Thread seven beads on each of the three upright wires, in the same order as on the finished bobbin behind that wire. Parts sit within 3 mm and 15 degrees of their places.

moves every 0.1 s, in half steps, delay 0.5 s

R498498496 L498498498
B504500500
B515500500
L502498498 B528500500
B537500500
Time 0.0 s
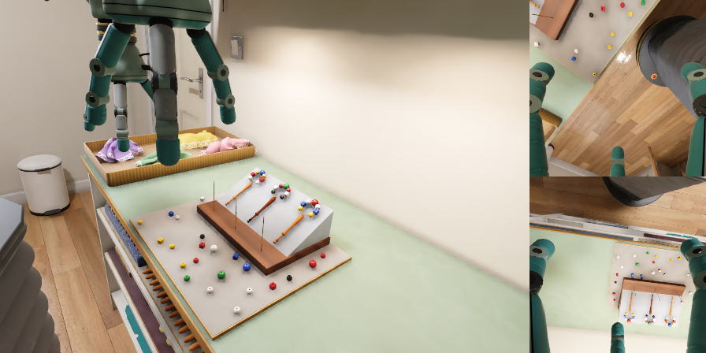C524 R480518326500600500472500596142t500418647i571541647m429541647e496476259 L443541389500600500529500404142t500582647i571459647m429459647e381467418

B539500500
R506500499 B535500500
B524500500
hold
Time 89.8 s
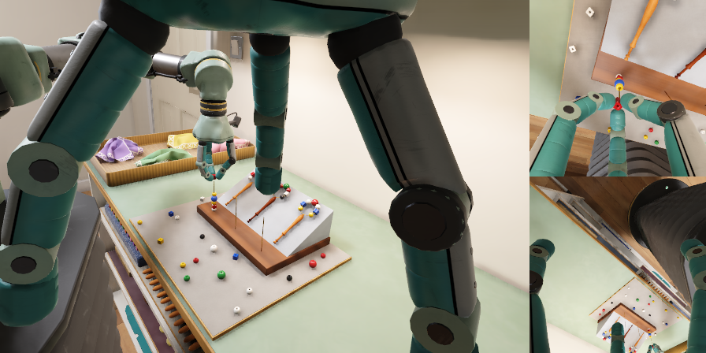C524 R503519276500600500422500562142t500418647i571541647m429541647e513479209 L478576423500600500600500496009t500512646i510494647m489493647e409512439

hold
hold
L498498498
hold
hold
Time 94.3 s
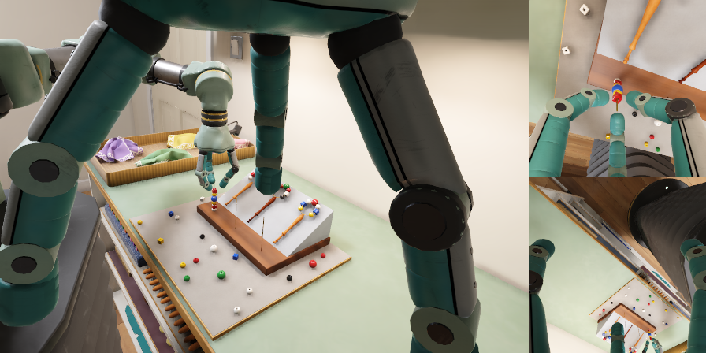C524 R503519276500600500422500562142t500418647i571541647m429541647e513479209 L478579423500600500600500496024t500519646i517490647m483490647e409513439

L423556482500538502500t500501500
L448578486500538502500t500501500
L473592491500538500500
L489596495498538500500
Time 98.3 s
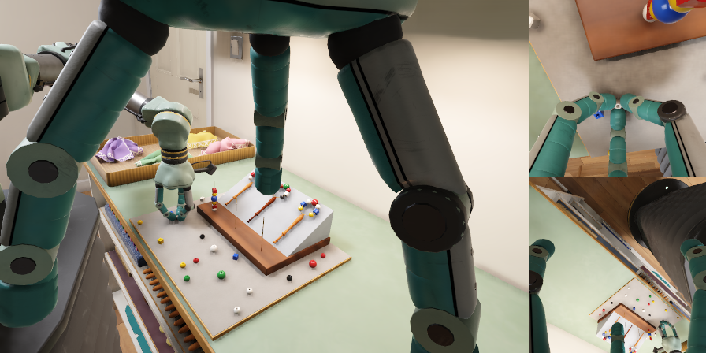C524 R503519276500600500422500562142t500418647i571541647m429541647e513479209 L456603418500600500583500444007t500512646i510495646m490495646e393520439

L525400503500478500500
L535404504500466500500
Re500500500 L549422506500460500500e551472508
L564444510500456500500
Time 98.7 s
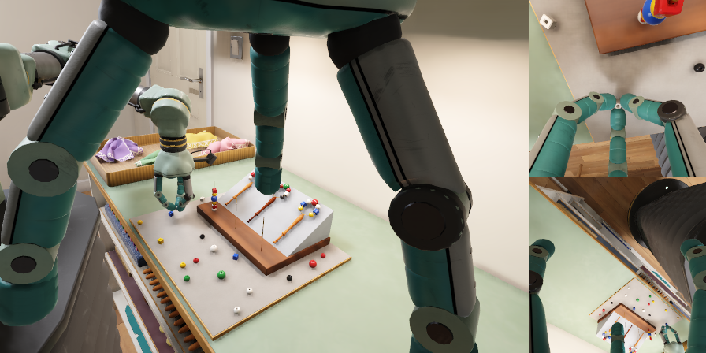C524 R503519276500600500422500562142t500418647i571541647m429541647e513479209 L456593418500600500583500444007t500512646i510495646m490495646e390518438

L572466513500456502500
L577482516500456502500
L568496514500458500500
L556508511502460498500
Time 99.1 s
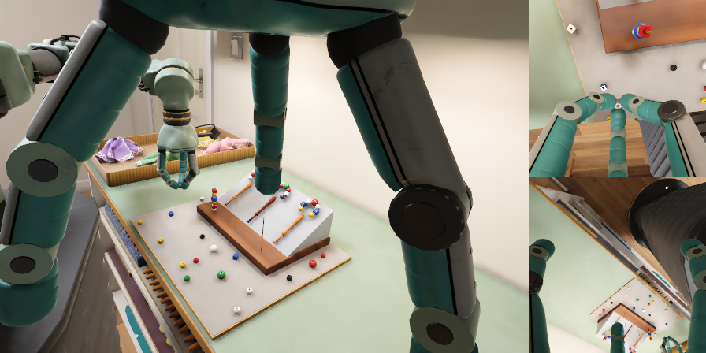C524 R503519276500600500422500562142t500418647i571541647m429541647e513479209 L459579419500600500588500453007t500512646i510495646m490495646e391516439

L537514505502466498500
L520514501
L508510499
L502506498
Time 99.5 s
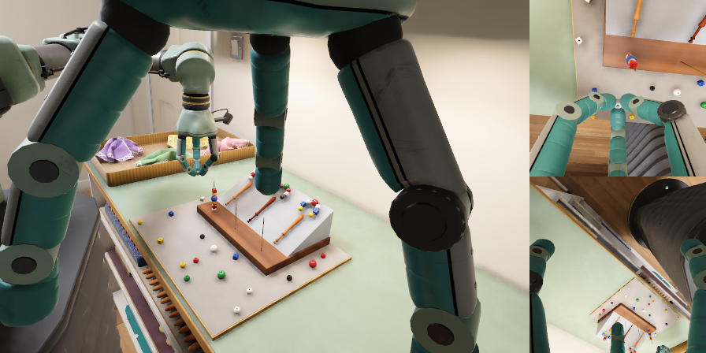C524 R503519276500600500422500562142t500418647i571541647m429541647e513479209 L472572421499600500598501478007t500512646i510495646m490495646e405512440

hold
L500500498
hold
hold
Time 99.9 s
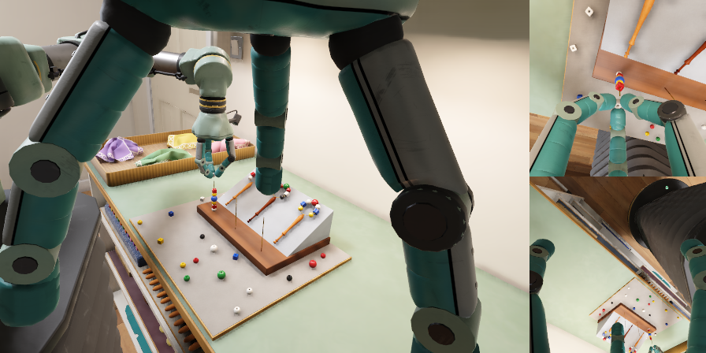C524 R503519276500600500422500562142t500418647i571541647m429541647e513479209 L478574423500600500600500495007t500512646i510495646m490495646e410512439

hold
hold
L498498498
hold
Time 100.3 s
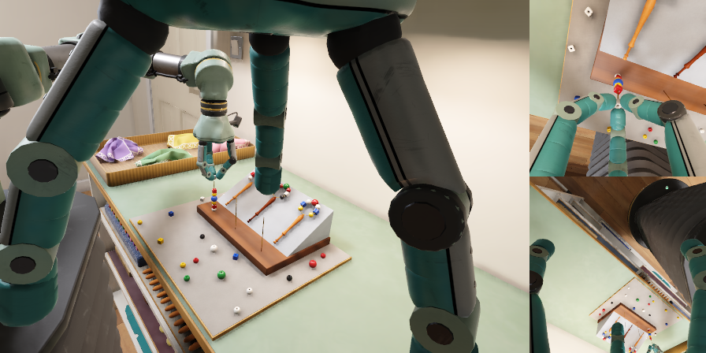C524 R503519276500600500422500562142t500418647i571541647m429541647e513479209 L478575423500600500600500496007t500512646i510495646m490495646e410512439

L496500501
L498500498
L498502498
L498504496
L498508496
L498510498
L500514498
L500516498
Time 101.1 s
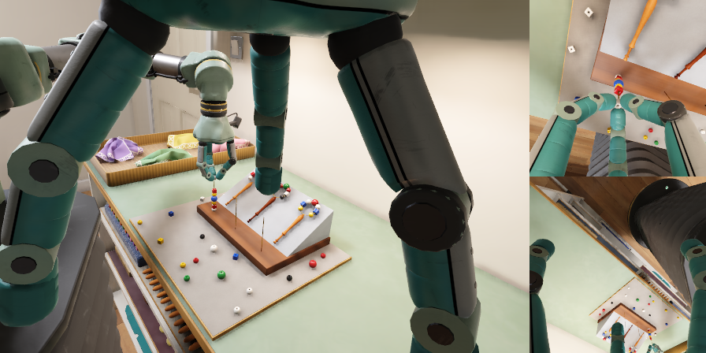C524 R503519276500600500422500562142t500418647i571541647m429541647e513479209 L478576423500600500600500496007t500512646i510495646m490495646e410512439

L498518498
L498516498
L498512498
hold
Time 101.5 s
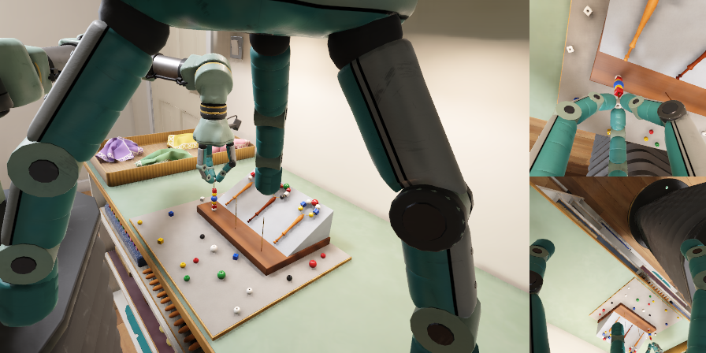C524 R503519276500600500422500562142t500418647i571541647m429541647e513479209 L478578423500600500600500496007t500512646i510495646m490495646e410513439

L498502498
hold
hold
hold
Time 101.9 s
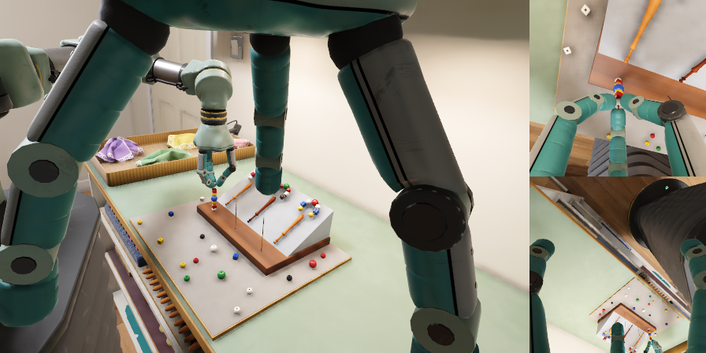C524 R503519276500600500422500562142t500418647i571541647m429541647e513479209 L478581423500600500600500496007t500512646i509495646m490495646e410514440

Li498501499m503500499
Lt500499500i499500500m501500500
Lt500501500i501500500m499500500
Lt500502500i502499500m498499500
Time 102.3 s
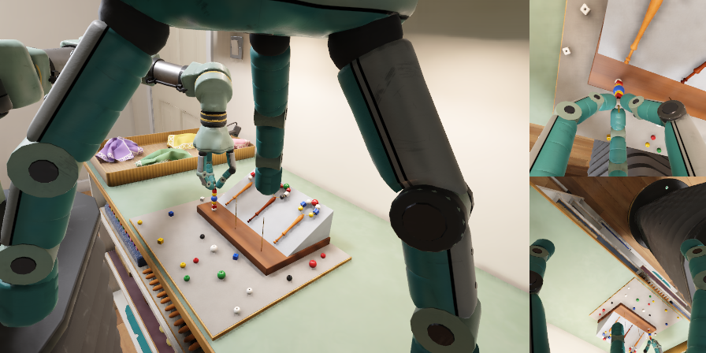C524 R503519276500600500422500562142t500418647i571541647m429541647e513479209 L478582423500600500600500496007t500512646i509495646m490495646e410514440

Lt500504500i503498500m497498500
Lt500505500i504497500m496498500
L500496498i504497500m496498500
Li504498500m497498500
hold
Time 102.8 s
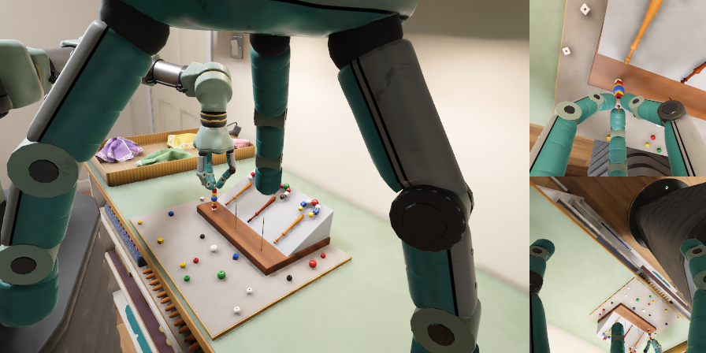C524 R503519276500600500422500562142t500418647i571541647m429541647e513479209 L478582423500600500600500496008t500513646i510495646m489494647e410514440

hold
Lm499499500
hold
hold
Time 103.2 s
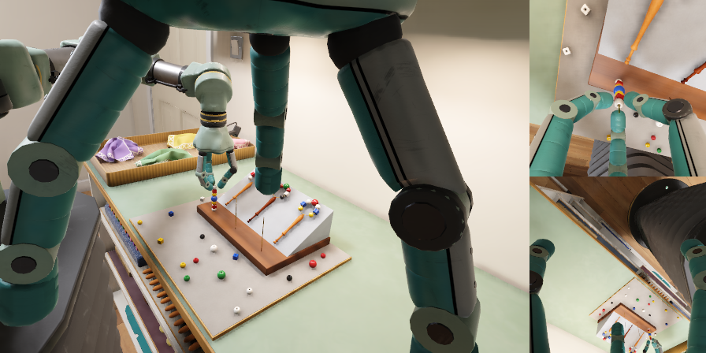C524 R503519276500600500422500562142t500418647i571541647m429541647e513479209 L478582423500600500600500496017t500517646i513492646m486493646e410514440

L498492496
L498484496
L498470498
L496458499
L487450496
L472448489
L447462482500502500500
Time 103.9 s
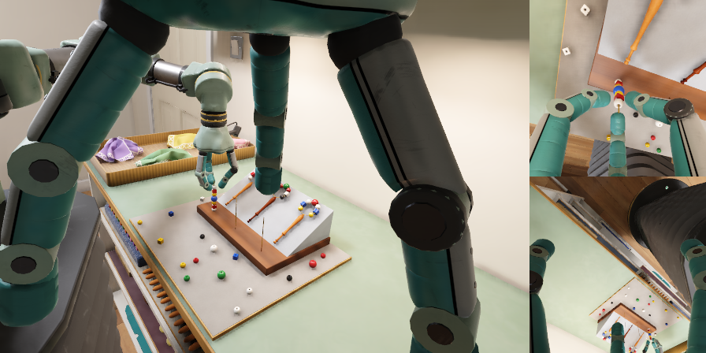C524 R503519276500600500422500562142t500418647i571541647m429541647e513479209 L478581423500600500600500496021t500518646i516491646m484491646e410514440

L425482477500506500500
L406496472500508502500t500497499i496502498m504502498
L395500469500508502500t500501500i500499500m501500500
L393498465500508500500t500498500i497502499m504502499
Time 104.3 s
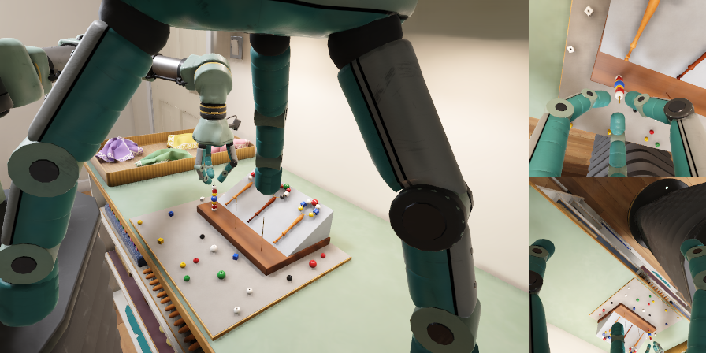C524 R503519276500600500422500562142t500418647i571541647m429541647e513479209 L477575423500600500600500496021t500518646i516491646m484491646e408512440

L391498463498508500500t500501501i501499501m499499501
L392502461498510500500
L395512463500510502500m498499501e406532472
L405536468500510502500
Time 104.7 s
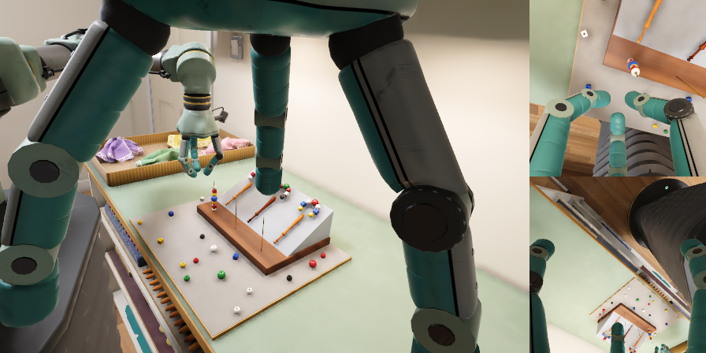C524 R503519276500600500422500562142t500418647i571541647m429541647e513479209 L467572420500600500600500494020t500518646i516491646m484491646e399513439

L422558474500510502500
L445578483500510500500
L466588490500508500500
L483588496500508500500
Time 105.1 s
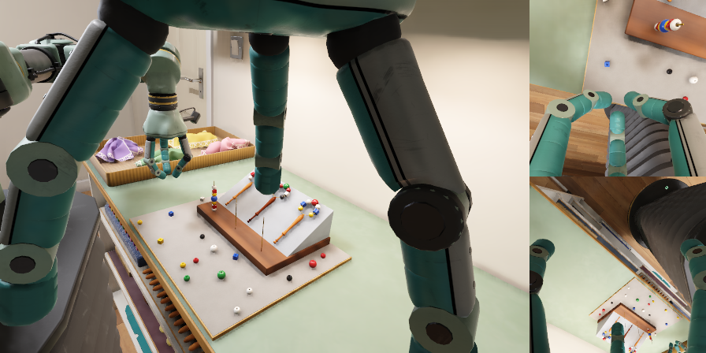C524 R503519276500600500422500562142t500418647i571541647m429541647e513479209 L450573415501600500599499489018t500517646i514492646m486491646e383517437

L492582499500506500500
L496568501500506500500e511504505
L498554498
L500536498
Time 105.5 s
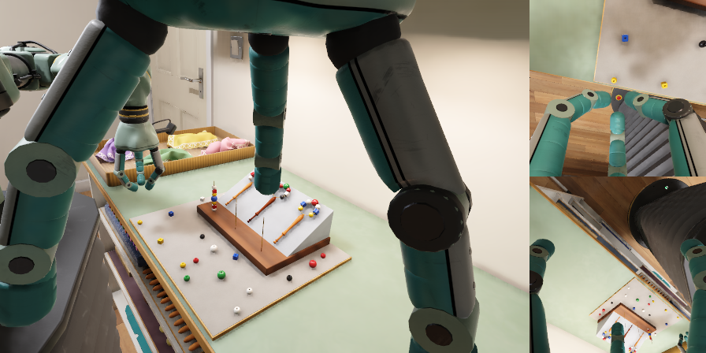C524 R503519276500600500422500562142t500418647i571541647m429541647e513479209 L437581411500600500599500483019t500517647i515491646m485491647e370522432

L499520496
L498510496
L498504496
L498502498
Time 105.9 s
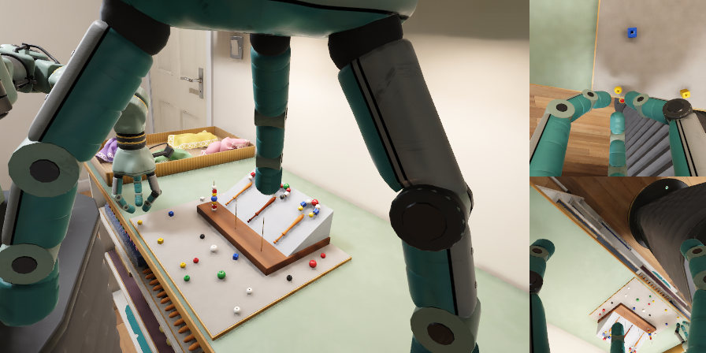C524 R503519276500600500422500562142t500418647i571541647m429541647e512479209 L435596411500600500598500479019t500518647i515491646m485491647e370523432

hold
hold
hold
L499502496
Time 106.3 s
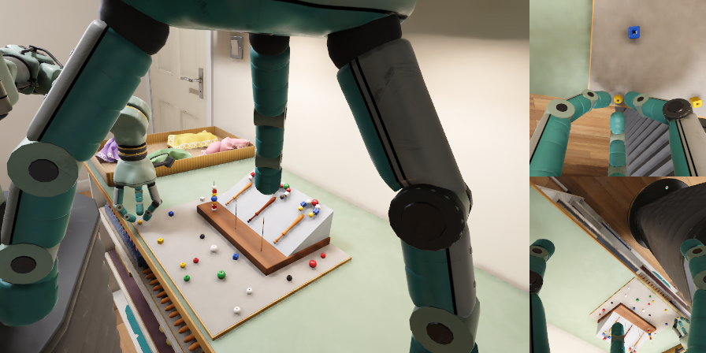C524 R503519276500600500422500562142t500418647i571541647m429541647e512479209 L435600411500600500598500479019t500518647i515491646m485491647e371523432

L499506496
L499508496
L500508498
L500508498
L498506498
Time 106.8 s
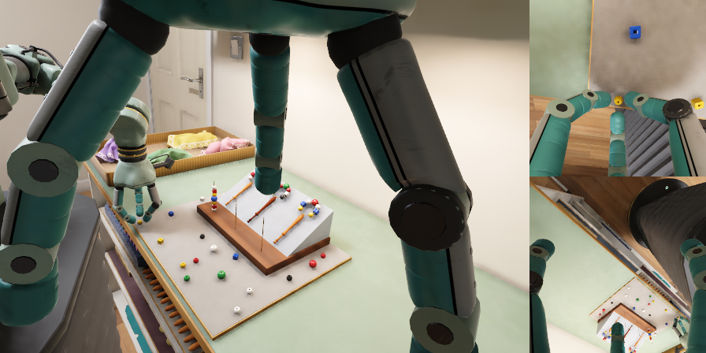C524 R503519276500600500422500562142t500418647i571541647m429541647e512479209 L435601411500600500598500479019t500518647i515491646m485491647e371523432

L498504498
hold
hold
Lt500495500i497502500m504503500
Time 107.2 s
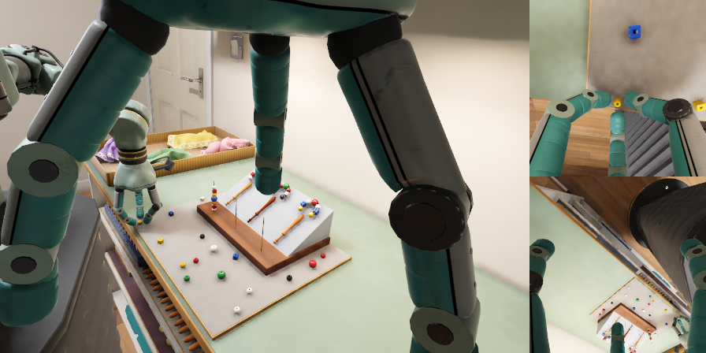C524 R503519276500600500422500562142t500418647i571541647m429541647e512479209 L435602411500600500598500479019t500518647i515491646m485491647e371523433

hold
Lt500495500i496502500
Lt500499500i498501500
Lt500497498i496502498m504502498
Lt500497498m504502498
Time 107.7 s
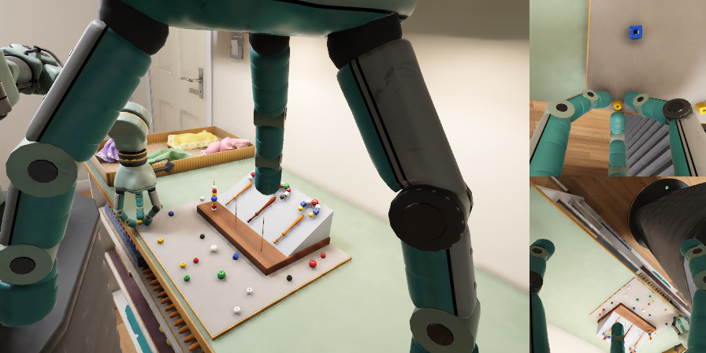C524 R503519276500600500422500562142t500418647i571541647m429541647e512479209 L435603411500600500598500479019t500517647i515491646m485491647e372522433

Lt500497499m504502498
hold
L500496498
L500490498
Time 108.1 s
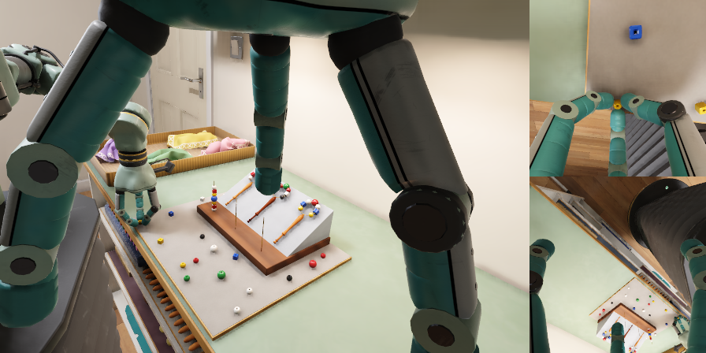C524 R503519276500600500422500562142t500418647i571541647m429541647e512479209 L435603411500600500598500479010t500513647i512493646m488493647e372522433

L500482498
L501466496
L507450493
L525436487
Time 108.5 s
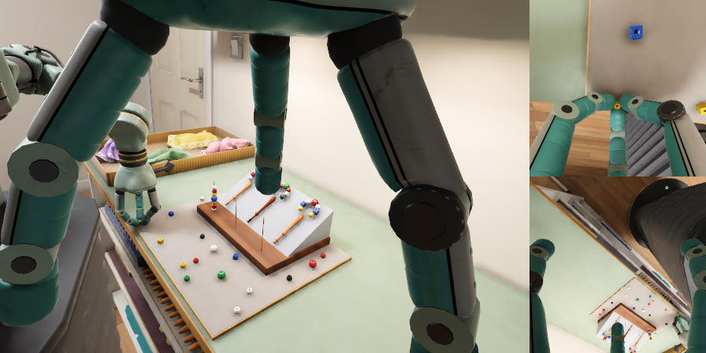C524 R503519276500600500422500562142t500418647i571541647m429541647e512479209 L435603411500600500598500479007t500511646i510494645m490494646e372522433

L544428482
L569424473
L588426465
L602430461t500498499
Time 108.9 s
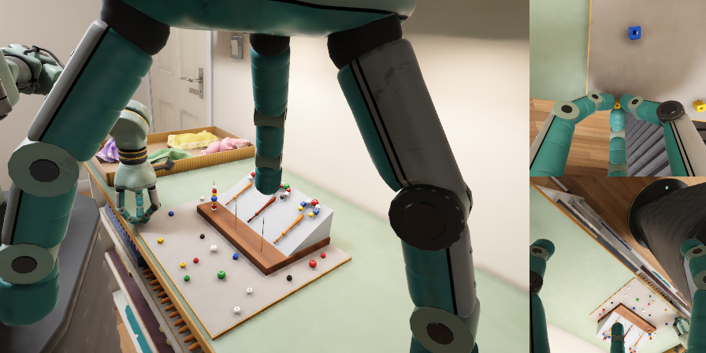C524 R503519276500600500422500562142t500418647i571541647m429541647e512479209 L435601411500600500598500479007t500511646i510494645m490494646e371522433

L606434458
L606432460e639452515
L602432461
L602440459m502502499
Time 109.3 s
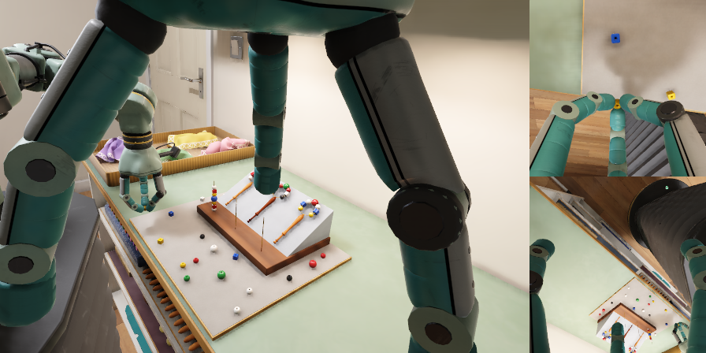C524 R503519276500600500422500562142t500418647i571541647m429541647e512479209 L441591408500600500598500479007t500511646i510494645m490494646e377521435

L603454457
L609472456
L615484455
L615490455
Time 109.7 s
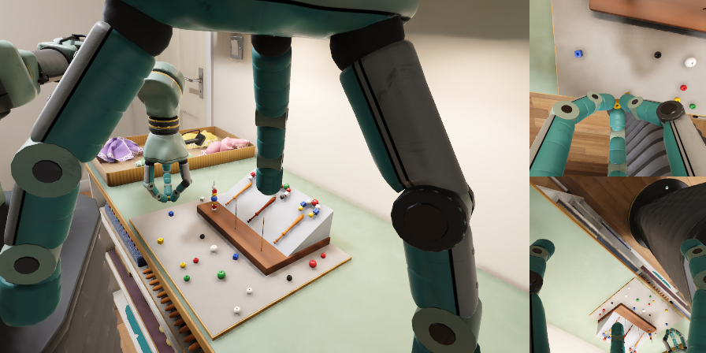C524 R503519276500600500422500562142t500418647i571541647m429541647e513479209 L460579402500600500598500479007t500511646i510494645m490494646e404513440

L611492456
L604494459
L598496461
L587500467
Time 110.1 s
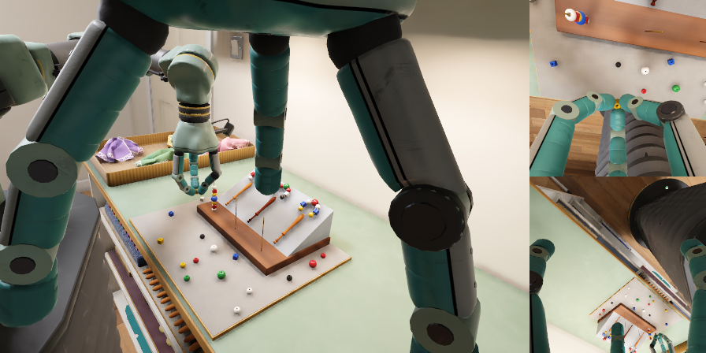C524 R503519276500600500422500562142t500418647i571541647m429541647e513479209 L477572395499600500598501479007t500511646i510494645m490495646e425507437

L575502472
L556510479
L536516485
L519518492
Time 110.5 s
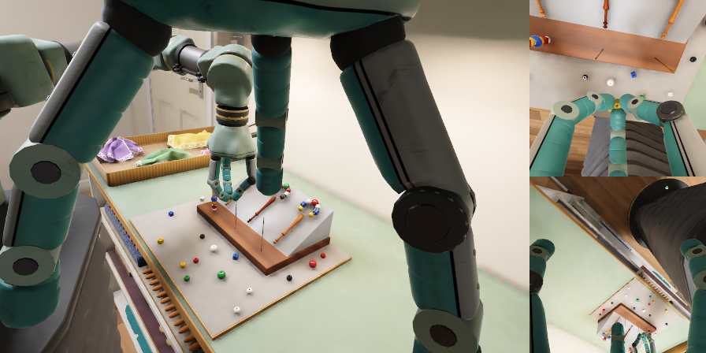C524 R503519276500600500422500562142t500418647i571541647m429541647e513479209 L493571389499600500598501479007t500511646i510494645m490495646e439506433

L508512497
L502506498
L498502500
Li498502499m502500499
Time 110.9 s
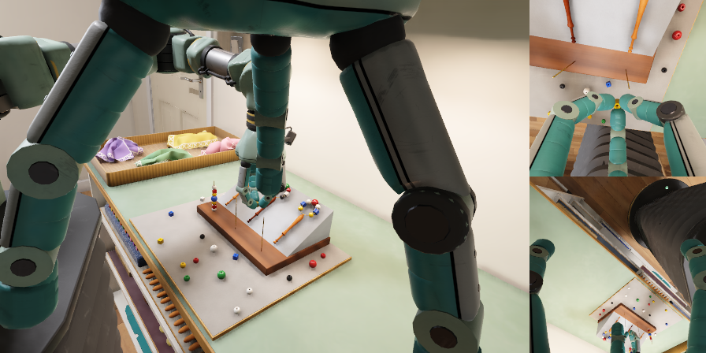C524 R503519276500600500422500562142t500418647i571541647m429541647e512479209 L506572384499600500598501479007t500511646i510494645m490495646e451506427

hold
hold
Lm502501499
hold
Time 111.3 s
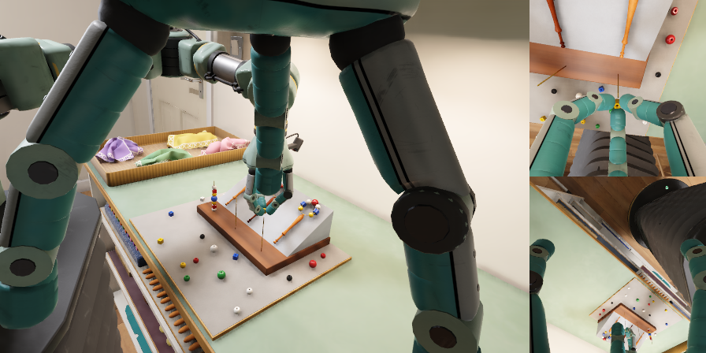C524 R503519276500600500422500562142t500418647i571541647m429541647e512479209 L509575383500600500598500479007t500511646i510494645m490495646e453507426

hold
L498498500
hold
Lt500497499
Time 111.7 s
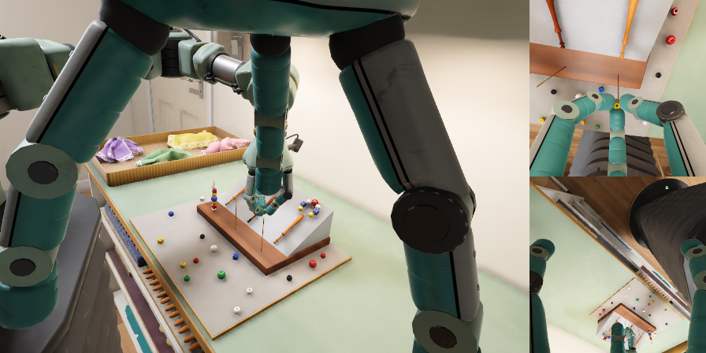C524 R503519276500600500422500562142t500418647i571541647m429541647e512479209 L509575383500600500598500479007t500511646i511494645m491494646e453507426

hold
Li498501500
Lt500498499i498501499m502502499
Li497501499
L500498498
L499500496
L501500496
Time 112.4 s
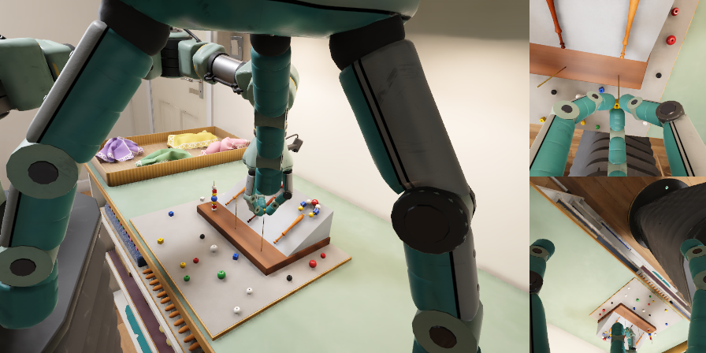C524 R503519276500600500422500562142t500418647i571541647m429541647e513479209 L509575384500600500598500479007t500510646i511494645m491494646e453507426

L499502496e507496495
L500502498
L500504498
L498508500
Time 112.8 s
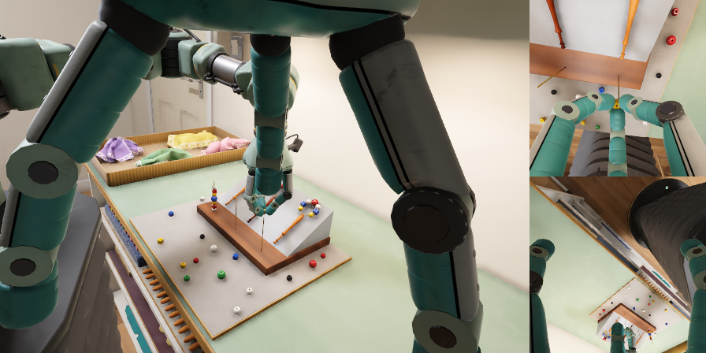C524 R503519276500600500422500562142t500418647i571541647m429541647e512479209 L509575384500600500598500479007t500510646i510494646m490494646e453507426

L500510500
L500512500
L500514498
L498518498
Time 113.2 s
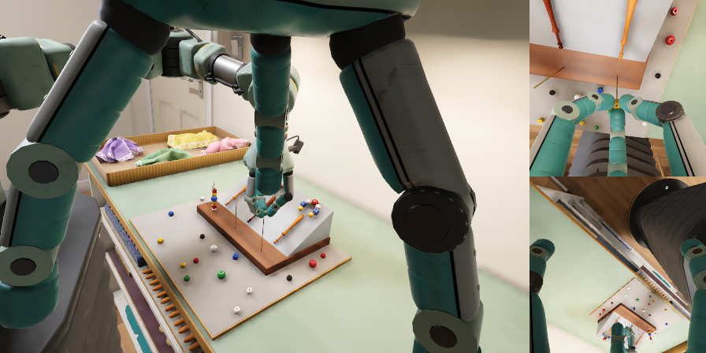C524 R503519276500600500422500562142t500418647i571541647m429541647e513479209 L509576383500600500598500479007t500510646i510494646m490494646e454507425

L498522498m502501500
L498526498
L498532498m502501499
L498536498
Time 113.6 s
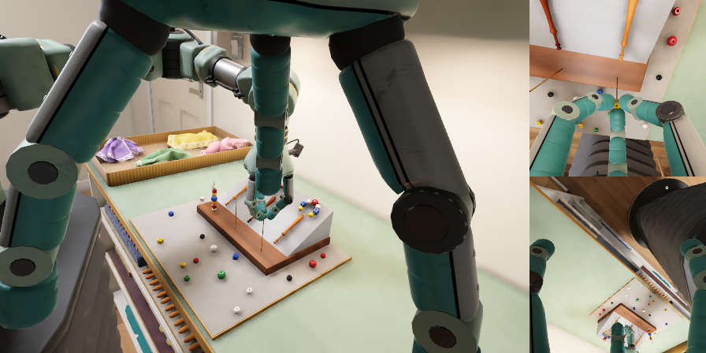C524 R503519276500600500422500562142t500418647i571541647m429541647e513479209 L510578383500600500598500479007t500510646i510493646m490494646e454508425

L496540499
L496540499
L496540499
L498538498
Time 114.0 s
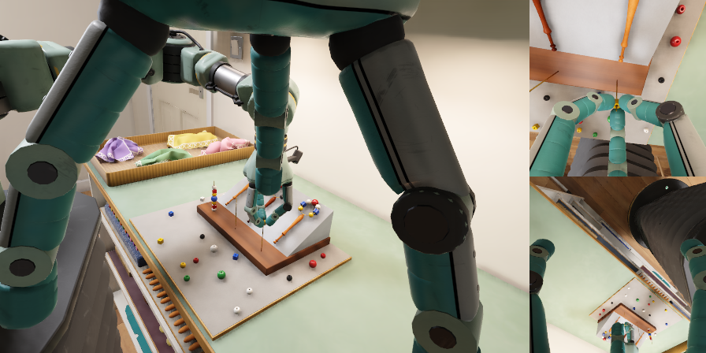C524 R503519276500600500422500562142t500418647i571541647m429541647e513479209 L509582383500600500598500479007t500510646i510493646m490494646e454510425

L498538500
L500532500
L498528500
L500520500
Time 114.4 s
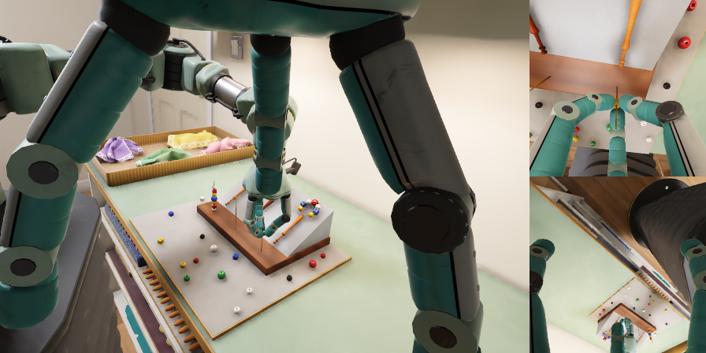C524 R503519276500600500422500562142t500418647i571541647m429541647e513479209 L509589383500600500598500479007t500510646i510493646m490494646e455515425

L498514500
hold
hold
Li497502498
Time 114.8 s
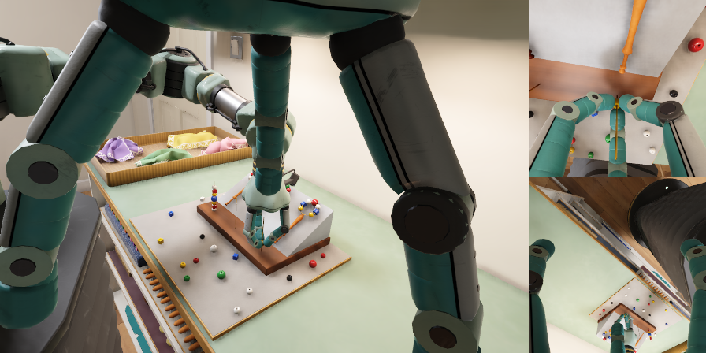C524 R503519276500600500422500562142t500418647i571541647m429541647e513479209 L509595383500600500598500479007t500510646i510493646m490494646e455518425

hold
hold
Lt500499500i499501500m501500500
Lt500499500i500500501m501500500
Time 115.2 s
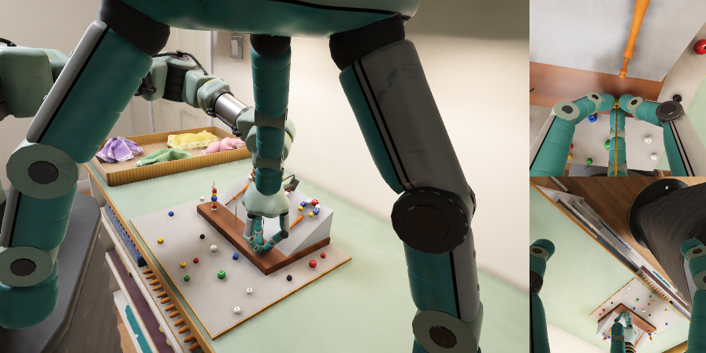C524 R503519276500600500422500562142t500418647i571541647m429541647e513479209 L509597383500600500598500479007t500510646i510493646m490494646e456519425

Lt500502500i502499500m499499500
Lt500503500i503498500m497499500
Lt500505500i504498500m496498500
Lt500505500m496498500
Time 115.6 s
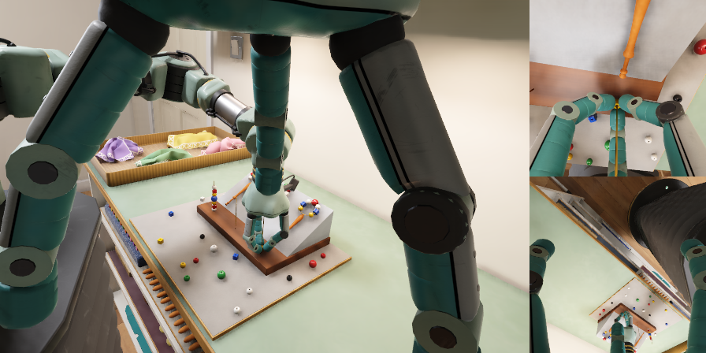C524 R503519276500600500422500562142t500418647i571541647m429541647e513479209 L509597383500600500598500479007t500510646i510494645m490494646e456520425

Lt500504500m497498500
Lt500503500i502499500m497499500
hold
hold
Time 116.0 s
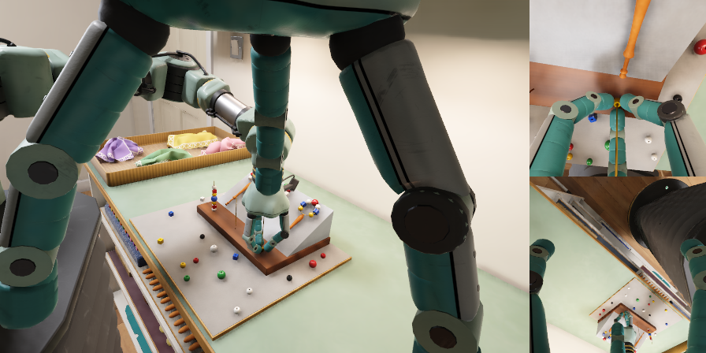C524 R503519276500600500422500562142t500418647i571541647m429541647e513479209 L509597383500600500598500479011t500512646i512492646m489493646e456520425

hold
hold
hold
L498494498
L498490498500498500500
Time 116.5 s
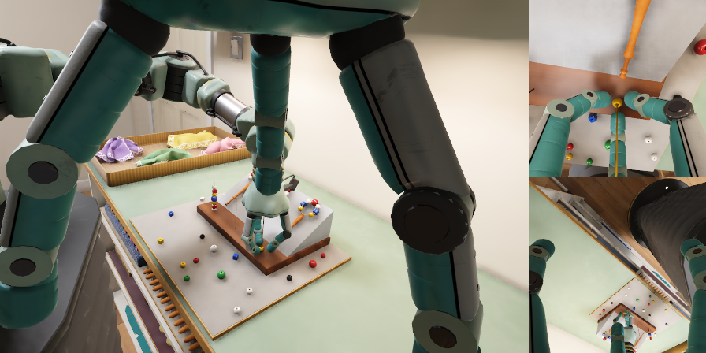C524 R503519276500600500422500562142t500418647i571541647m429541647e513479209 L509597383500600500598500479020t500518646i516490646m484491646e456519425

L500484498500496500500
L498478498500486498500
L498474498499476496500
L496470499499464496500
L498466498499458496500
L500458498498452496500
L502452500498450496500
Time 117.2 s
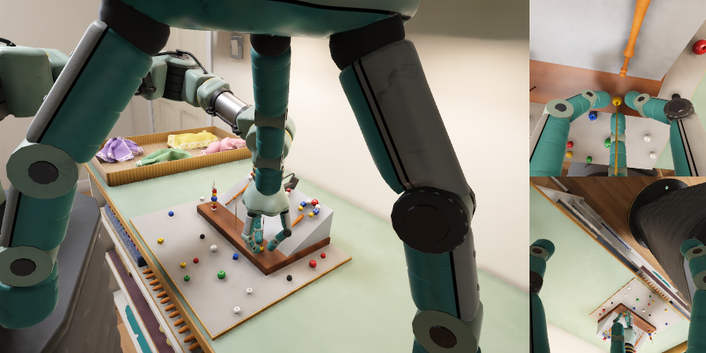C524 R503519276500600500422500562142t500418647i571541647m429541647e513479209 L509596383500600500598500480020t500518646i516490646m484491646e456519425

L500446500499450494500
L498442500499450496500
L498438500499450496500
L498438498499450496500
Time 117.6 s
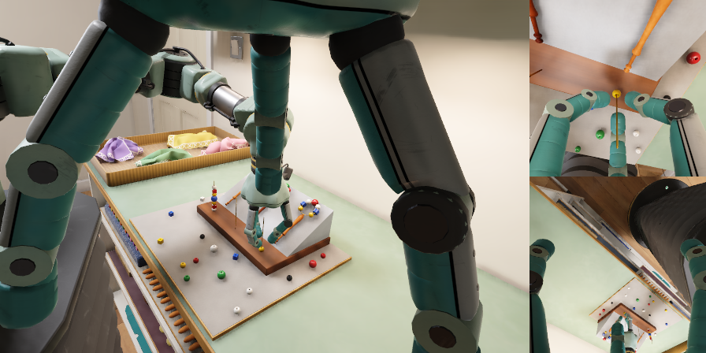C524 R503519276500600500422500562142t500418647i571541647m429541647e513479209 L509592383502600500600498499020t500518646i516490646m484491646e454518426

L494438497499450494500t500498499i497503498m504502498
L485442494499450494500t500501500i501500500m500499500
L471456492497450494500t500498500i497502499m503502499
L456472487498450496500t500499500
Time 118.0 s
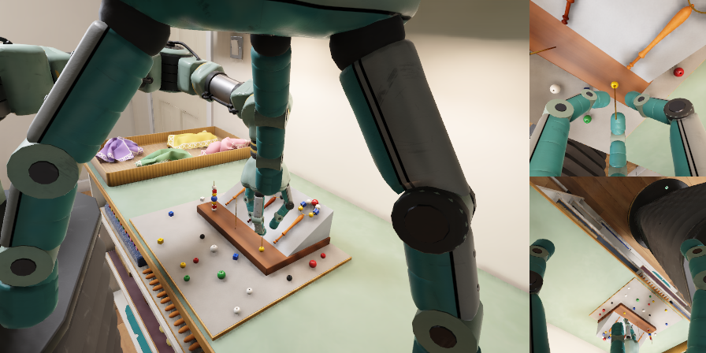C524 R503519276500600500422500562142t500418647i571541647m429541647e513479209 L510583383505600500596495527021t500518646i516490646m484491646e452515427

L446488487498450496500
L442498485499450496500t500501501i502499501m498499501
L440506485499450496500
L442514487499450496500
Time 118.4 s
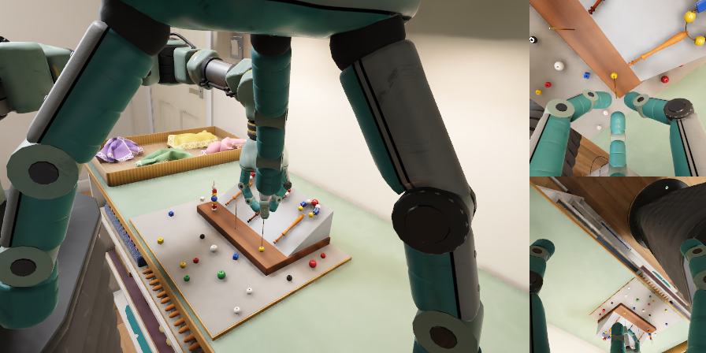C524 R503519276500600500422500562142t500418647i571541647m429541647e513479209 L509574383508600501585493553018t500517646i515492645m486492645e451512428

L448528490499450496500m499499501
L459538493498450496500
L473548497498450496500
L486554500497450494500
